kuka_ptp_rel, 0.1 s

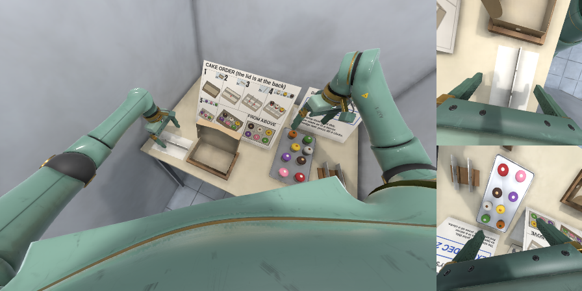R joints 12 49 3 117 162 164 127, 352 -406 218, 0 0 -100, 0 100 0, 110. L joints 51 16 -53 59 92 -103 116, 509 130 69, -12 -22 -97, -81 59 -3, 110. Torso joints 443. Base. Camera 99 -13 643, 47 -10 -87, -20 -98 0

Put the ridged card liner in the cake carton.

L: PTP_REL {A1 -0.22, A2 -0.06, A3 0.22, A4 0.10, A5 -0.43, A6 -0.46, A7 0.39}
